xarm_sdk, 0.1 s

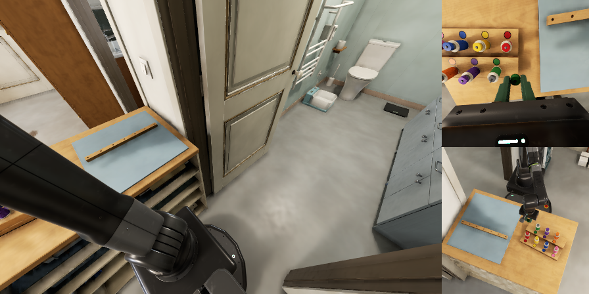R 514 198 172, 0 0 -100, -5 -100 0, 19. Base. Head -45 48. Camera -113 -55 576, 47 -47 -74, -71 -71 0
arm.set_servo_cartesian([514.1, 198.4, 171.7, 179.8, -0.1, -2.7])
arm.set_gripper_position(150)
base.move(0.0, 0.0, 0.0)
head.move(-45.1, 48.1)

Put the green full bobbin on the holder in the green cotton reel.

arm.set_servo_cartesian([506.7, 234.1, 173.0, 180.1, 0.0, -2.7])
arm.set_gripper_position(2)
